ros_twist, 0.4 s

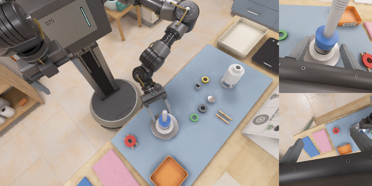R 441 -123 430, 0 0 -100, 0 100 0, 110. L 630 113 115, 82 -15 -55, -18 -98 0, 71. Base. Camera 831 -43 840, -44 17 -88, 57 81 -12

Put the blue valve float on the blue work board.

right_twist: {linear: {x: 0.000, y: 0.000, z: 0.000}, angular: {x: 0.00, y: 0.00, z: 0.00}}
right_gripper: {position: 0.110}
left_twist: {linear: {x: 0.044, y: -0.009, z: -0.004}, angular: {x: 0.00, y: -0.01, z: 0.00}}
left_gripper: {position: 0.068}
cmd_vel: {linear: {x: 0.000, y: 0.000}, angular: {z: 0.000}}
